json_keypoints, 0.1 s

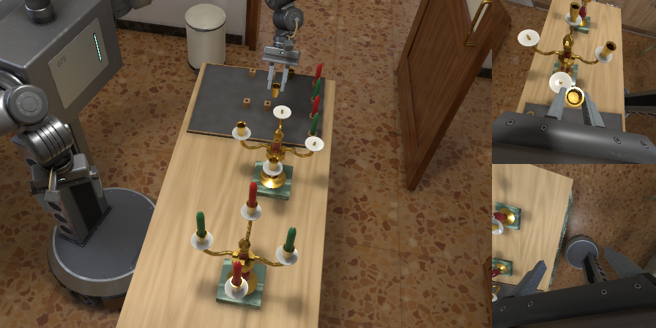R 360 -359 1240, 0 0 -100, -72 -70 0, 110. L 602 313 1121, 13 -59 -80, -98 -22 1, 30. Base. Camera 950 -783 2200, -23 57 -79, 91 41 4
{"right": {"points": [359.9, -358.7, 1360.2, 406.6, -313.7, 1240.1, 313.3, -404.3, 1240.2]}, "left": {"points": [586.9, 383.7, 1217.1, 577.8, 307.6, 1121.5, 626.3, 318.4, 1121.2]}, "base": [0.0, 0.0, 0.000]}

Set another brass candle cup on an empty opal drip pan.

{"right": {"points": [360.0, -359.3, 1359.9, 406.8, -314.1, 1240.0, 313.5, -404.7, 1239.9]}, "left": {"points": [614.0, 360.7, 1224.9, 614.8, 285.7, 1129.3, 652.0, 296.4, 1129.0]}}
